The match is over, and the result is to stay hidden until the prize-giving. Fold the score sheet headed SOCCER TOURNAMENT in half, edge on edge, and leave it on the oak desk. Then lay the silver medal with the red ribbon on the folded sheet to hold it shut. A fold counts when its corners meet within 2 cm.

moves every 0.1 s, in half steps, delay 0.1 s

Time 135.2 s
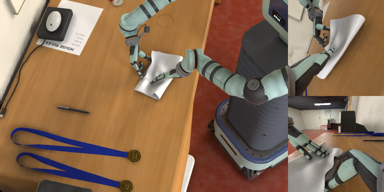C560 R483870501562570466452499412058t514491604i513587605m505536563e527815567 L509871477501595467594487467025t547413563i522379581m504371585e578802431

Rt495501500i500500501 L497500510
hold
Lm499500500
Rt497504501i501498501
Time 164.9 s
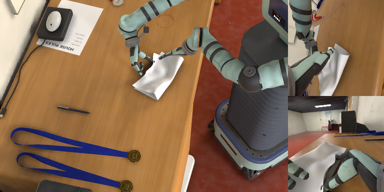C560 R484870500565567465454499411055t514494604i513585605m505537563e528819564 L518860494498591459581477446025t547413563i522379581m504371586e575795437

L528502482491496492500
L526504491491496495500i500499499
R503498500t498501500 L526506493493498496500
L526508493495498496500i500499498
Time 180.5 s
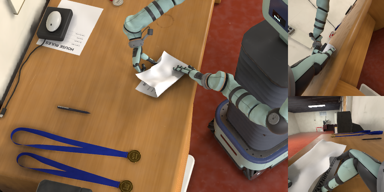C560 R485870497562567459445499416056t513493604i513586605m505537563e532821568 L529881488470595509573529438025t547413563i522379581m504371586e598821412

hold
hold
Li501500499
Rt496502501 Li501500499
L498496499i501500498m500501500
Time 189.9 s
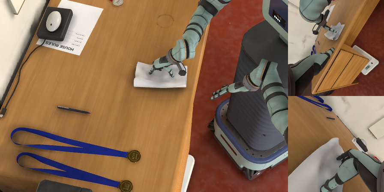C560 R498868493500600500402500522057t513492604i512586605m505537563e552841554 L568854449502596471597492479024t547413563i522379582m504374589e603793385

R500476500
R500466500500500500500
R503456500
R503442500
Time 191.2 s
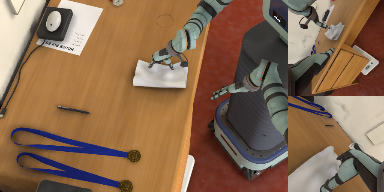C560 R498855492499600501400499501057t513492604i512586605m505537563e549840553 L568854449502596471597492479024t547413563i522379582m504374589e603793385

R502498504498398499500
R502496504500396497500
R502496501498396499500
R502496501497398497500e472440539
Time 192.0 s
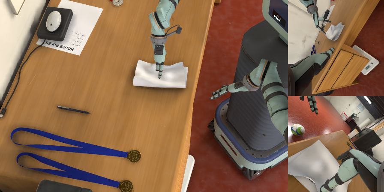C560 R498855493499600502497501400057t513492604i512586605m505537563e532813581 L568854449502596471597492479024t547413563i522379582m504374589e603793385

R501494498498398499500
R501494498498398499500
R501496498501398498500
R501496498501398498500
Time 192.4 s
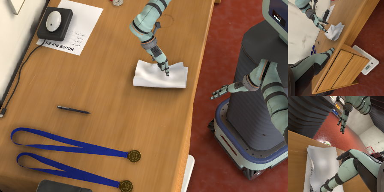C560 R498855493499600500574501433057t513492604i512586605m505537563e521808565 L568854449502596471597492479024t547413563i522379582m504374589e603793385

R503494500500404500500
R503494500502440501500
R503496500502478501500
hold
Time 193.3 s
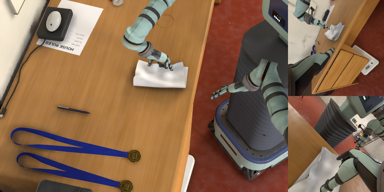C560 R498855493499600500596501474057t513492604i512586605m505537563e518805554 L568854449502596471597492479024t547413563i522379582m504374589e603793385

R502498501
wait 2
R503496500
R503510497500496500500
R503534490500490497500
R503546487500488497500
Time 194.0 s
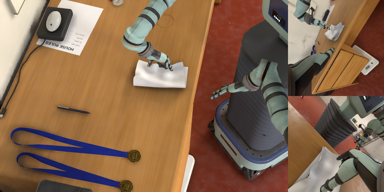C560 R498857492500600500597500476057t513492604i512586605m505537563e518807551 L568854449502596471597492479024t547413563i522379582m504374589e603793385

R502542491500492500500
R503534497
R502526501
R506516500500508503500
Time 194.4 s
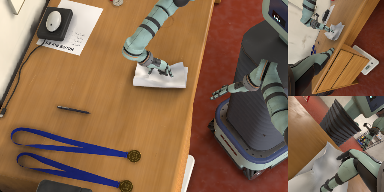C560 R498866491501600500598499481057t513492604i512586605m505537563e520810547 L568854449502596471597492479024t547413563i522379582m504374589e603793385

R509504495500522503500
R514498493500532500500
R516496490498534499500e513520524
R520498488500536500500
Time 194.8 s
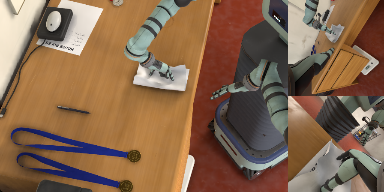C560 R499869490500600500594500467057t513492604i512586605m505537563e521813549 L568854449502596471597492479024t547413563i522379582m504374589e603793385

R522498487500536500500
R523496485500534500500
R526496485498534499500
R527496483498534499500
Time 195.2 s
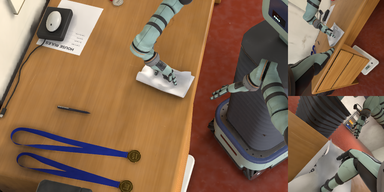C560 R503869487500600500582500443057t513492604i512586605m505537563e524817556 L568854449502596471597492479024t547413563i522379582m504374589e603793385

R528496482500534500500
R528498482500536500500
R531498482499536502500
R531498482499534502500
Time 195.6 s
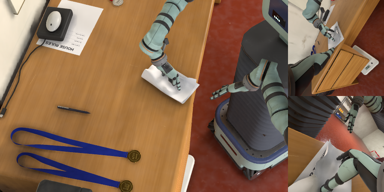C560 R509869483500600500564500423057t513492604i512586605m505537563e528820561 L568854449502596471597492479024t547413563i522379582m504374589e603793385

R530498480498534499500
R530498480498534499500
R531496482500534500500
R530496483500534500500
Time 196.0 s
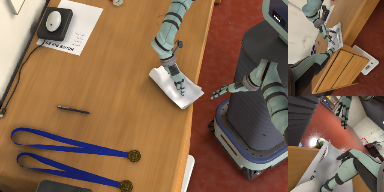C560 R515869478500600500541499409057t513492604i512586605m505537563e532823565 L568854449502596471597492479024t547413563i522379582m504374589e603793385

R527498483500534500500
R525498482500536500500
R524498484500536500500e525524498
R522496487499534502500e529526496
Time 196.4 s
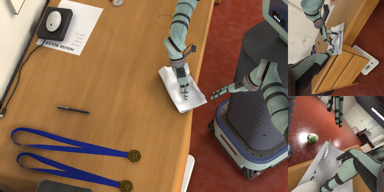C560 R521869474500600500511500401057t513492604i512586605m505537563e537828566 L568854449502596471597492479024t547413563i522379582m504374589e603793385

R520496488499534502500
R519498490500534500500
R515498492500534500500
R511496493500526500500
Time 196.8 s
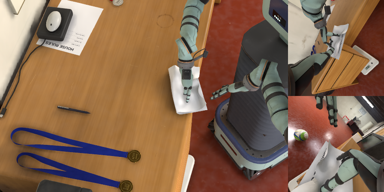C560 R525869471500600500485500401057t513492604i512586605m505537563e543833565 L568854449502596471597492479024t547413563i522379582m504374589e603793385

R505496497500512500500
hold
R502498501
hold
hold
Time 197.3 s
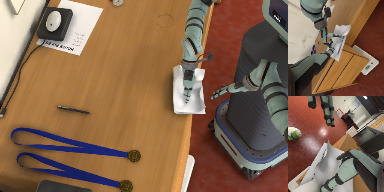C560 R526869471500600499476499403057t513492604i512586605m505537563e545834565 L568854449502596471597492479024t547413563i522379582m504374589e603793385

hold
R502486501
R502474501502498501500
R499464504502486501500
R496462507500474500500
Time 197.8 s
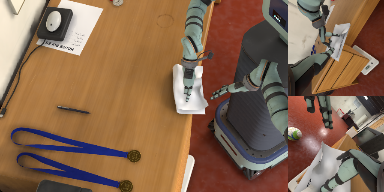C560 R526865471500600500479500402057t513492604i512586605m505537563e544834565 L568854449502596471597492479024t547413563i522379582m504374589e603793385

R494478508500468500500
R492498509500468500500
R496516507500478500500
R500526503501488498500
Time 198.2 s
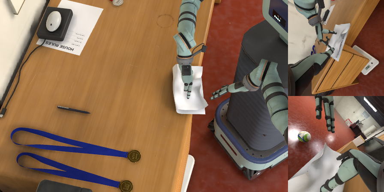C560 R524863473499600500501500400057t513492604i512586605m505537563e537828567 L568854449502596471597492479024t547413563i522379582m504374589e603793385

R502526501
R502520501
R502512501
R503504500
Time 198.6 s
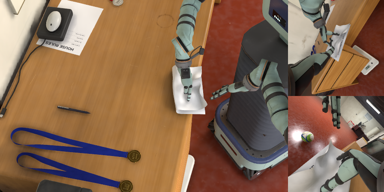C560 R524869473500600501504501400057t513492604i512586605m505537563e538829566 L568854449502596471597492479024t547413563i522379582m504374589e603793385

R503500497499506502500
R504498495499514502500
R506498492500520500500
R508498491500524500500e520522488
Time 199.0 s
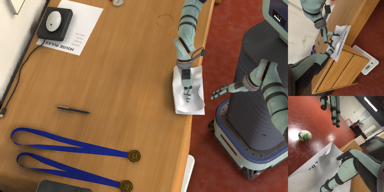C560 R524869472500600500497500400057t513492604i512586605m505537563e540830566 L568854449502596471597492479024t547413563i522379582m504374589e603793385

R508498491500524500500
R506498490500524500500
R506496492500520500500t499500500
R505496494499516502500
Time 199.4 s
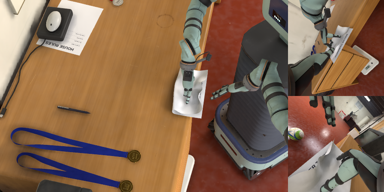C560 R526869470501600500479500402057t513492604i512586605m505537563e544834564 L568854449502596471597492479024t547413563i522379582m504374589e603793385

R503498497499510502500
hold
Rt501500500
hold
L499498502498498499500
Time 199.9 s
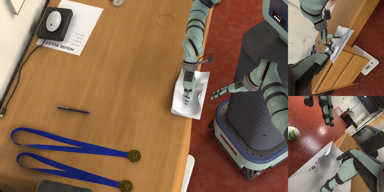C560 R526869469500600500473500404057t512491604i512586605m505537563e546836563 L568854449502596471597492479024t547413563i522379582m504374589e603793385

R497498500t501501500 L479500500492490491500
R492498504 L457502501484482481500
R489498504 L448502503482480477500
R489498504 L448504506482482477500m500501500
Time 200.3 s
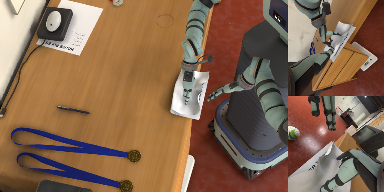C560 R525869470500600500474500404057t513492604i512586605m505537563e545835563 L562855449514592464598481489024t547413563i522379582m504374589e593791393

L451512506486484483500m500497496
R500496500502500501500 L459520505491490489500
Ri501502500 L477524502495496496500m500496495
L494528498
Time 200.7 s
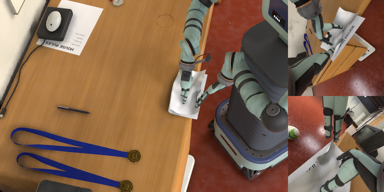C560 R523869470500600501474501404057t513492604i512586605m505537563e544835563 L552859450529586458595469501024t547413563i522379582m504374589e586791402

Ri500501500 L508526494m500501500
L516522493m500497497
Rt499501499 L516520493
L512520495m500496495
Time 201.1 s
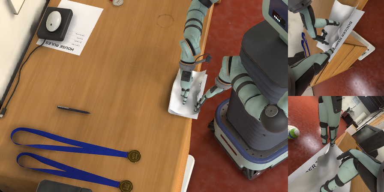C560 R523869470500600501474501404058t513492604i513587604m505537563e544835563 L553864449529586458595469501023t547413563i522379582m504375590e588794401

Rt500502500 L507522498m500500499
Rt500500501 L500522500
Rt500499501 L497518500m500501500
R502498501 L494514500m500497495
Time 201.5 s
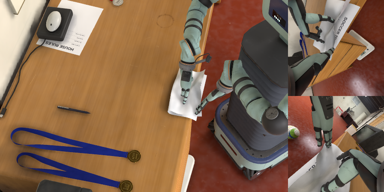C560 R523869470500600501474500404056t513493603i513586605m505537563e544835563 L554870448528586458595469501024t547413563i522379582m504374589e589798402

Rt500499500 L493510502i501500500m500496494
L494506500m500495493
L494504500m501495492
L494502500i502501500m501498496
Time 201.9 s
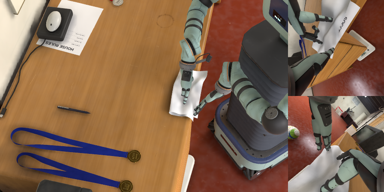C560 R524869470500600500474500404057t513492604i513587604m505537563e544835563 L552872449528586458595470501024t547413563i522378580m503373589e589800403

Lm501498495
hold
Ri499499500 Li502501500m500496491
Rt499499499
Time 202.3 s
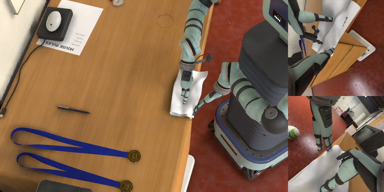C560 R523869470500600500474500404058t513492604i513587604m505537563e544835563 L552873449528586458595470501024t547413563i522380581m504373586e589800403

Lm500496495
Li500499500m500496495
Li499499500m500497497
Lm500496497
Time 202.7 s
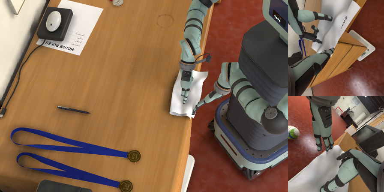C560 R523869470500600500474500404058t513491603i512586605m505537563e544835563 L552873449528586458595470501025t547413563i523380581m503372583e589800403

Rt500502500 Lm501497499
Rt500503501i500501500
Rt500503501 Lm501499500
Rt500504501 Lm501498499
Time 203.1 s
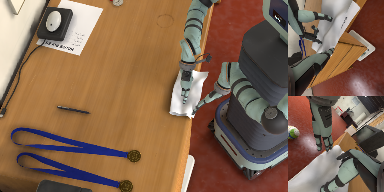C560 R523869470500600500474500404057t513492603i512587605m505537563e544835563 L552873449528586458595470501025t547413563i523380581m503370584e589800403

hold
Rt500504500 Lm501499498
Lm501498498
Rt500502500 Lm501499498
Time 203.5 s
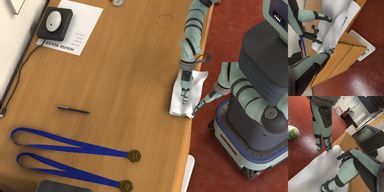C560 R523869470500600500474500404054t513495604i513587604m505537563e544835563 L552873449528586458595469501025t547413563i523380581m503371585e589800403

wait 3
Lm501499499
hold
hold
Ri501499500
hold
Ri500499500 L504498498504500498500
L511496496513500497500i499500500
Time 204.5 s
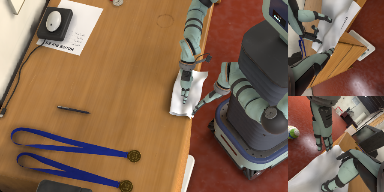C560 R523869470500600500474500404053t513496604i513586605m505537563e544835563 L552873449528586458595469501025t547413563i523380581m504371585e589800403

L519492493511500499500m501499500
L531486492506500500500
Ri500502499 L539476491i501500500m500501501
L547462490i501500500m499501501
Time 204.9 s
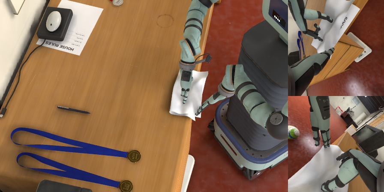C560 R523869470500600500474500404052t513496604i513584605m505537563e544835563 L557871447529589464595468499026t547413563i522380581m504370584e592799398

Ri500503499 L547450490
L540442489
Ri500503498 L526452493
Ri500503498 L511476499
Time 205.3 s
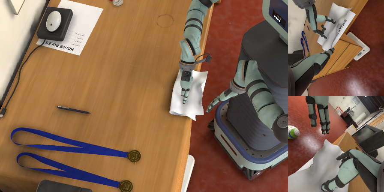C560 R523869470500600500474500404052t513497604i513585605m505537563e544835563 L566860445529589464595469499025t547413563i523380581m504371585e595793392

hold
Ri500504498
Ri500504498 L503498500
Ri500505498
hold
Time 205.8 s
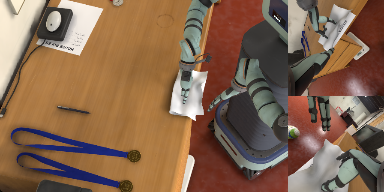C560 R523869470500600501474500404052t513497604i513585605m505537563e544835563 L566859445529589464595468499025t547413563i523380581m504371585e595791391

Ri501505497
Ri501505497
Ri501506497
Rt501500499i500505497
Ri500505497
Rt501500500
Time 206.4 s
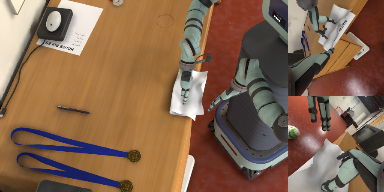C560 R523869470500600501474501404053t513497603i513588604m505537563e544835563 L566859445529588464595468499025t547413563i523380581m504371585e595791391

Rt500499500i499502499
Ri499499500
Ri500498501
hold
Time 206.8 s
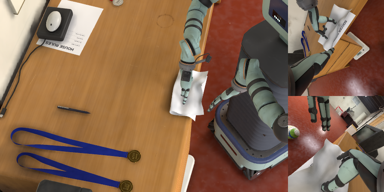C560 R523869470500600501474501404053t514496603i513587604m505537563e544835563 L566859445529588464595468499025t547413563i523380581m504371585e595791391

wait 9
Rt501500500
hold
hold
hold
hold
hold
hold
hold
Rt501500500i500499500
Ri499499500
hold
hold
hold
hold
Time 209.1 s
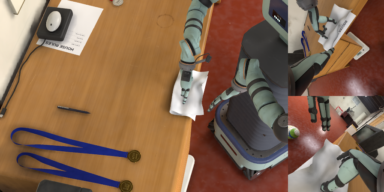C560 R523869470500600501474501404054t515495603i512586604m505537563e544835563 L566859445529588464595468499025t547413563i523380581m504371585e595791391

hold
Ri501500500
L501498496
R500498500500504500500 L495500478502504504500
R498498499500508500500 L489502460503506505500
R497498497500510500500 L489502451503506505500
R497498497500508500500 L490502450504508508500
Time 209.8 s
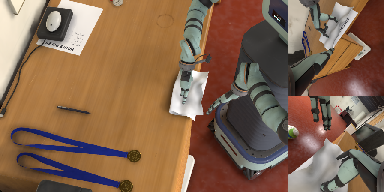C560 R523869470500600500470500405054t515495603i513587604m505537563e545835563 L564860439526590464595470496025t547413563i523380581m504371585e602791385

R498498499500508500500 L489502451504508508500
R498498499500508500500 L489502457503506505500
R500498500500506500500 L495500475502504504500
Ri499499500
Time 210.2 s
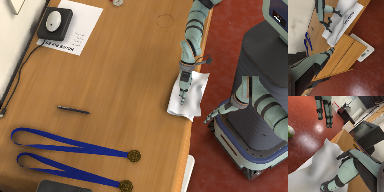C560 R522869469500600500464501407054t515495603i513587604m505537563e546836562 L561861429520592466596475490025t547413563i523380581m504371585e610790380

Ri499498500
Ri500497500
Ri500496501
Ri500495501
Ri500494502
Ri501494502 L503498503
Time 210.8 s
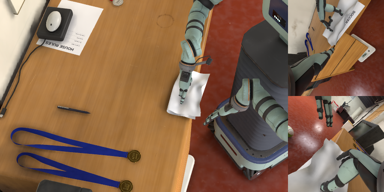C560 R522869469500600500464501407053t515495603i513584605m505537563e546836562 L561861429519592466596476490025t547413563i523380581m504371585e610790380

Ri501494502
Ri501494501
Rt498497501
hold
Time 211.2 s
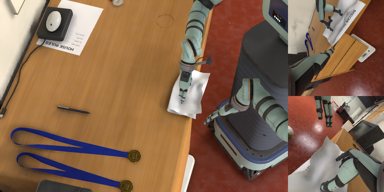C560 R522869469500600500464500407050t515495603i513580606m505537563e546836562 L562861429519592466596476490025t547413563i523380581m504371585e610790380

Rt498497500
hold
Rt499499500i500498500
Rt499499500
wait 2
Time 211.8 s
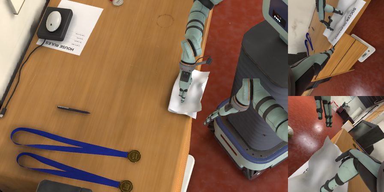C560 R522869469500600500464500407053t513491604i513577606m505537563e546836562 L562861429519592466596476490025t547413563i523380581m504371585e610790380

hold
hold
Ri500498501
Ri500497501
hold
hold
Ri500498500
Ri500499500
hold
hold
Ri499500500
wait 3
Ri500501500
Rt501501500
hold
Ri501501499
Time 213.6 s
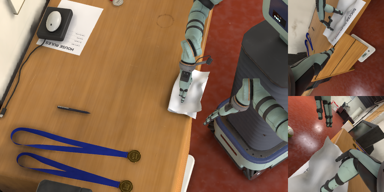C560 R522869469500600500464500407053t513492604i513578607m505537563e546836562 L562861429519592466596476490025t547413563i523380581m504371585e610790380

Ri501501499
Ri501502499
Rt499500500i500501500
hold
Rt499499500i500499501
R500498500
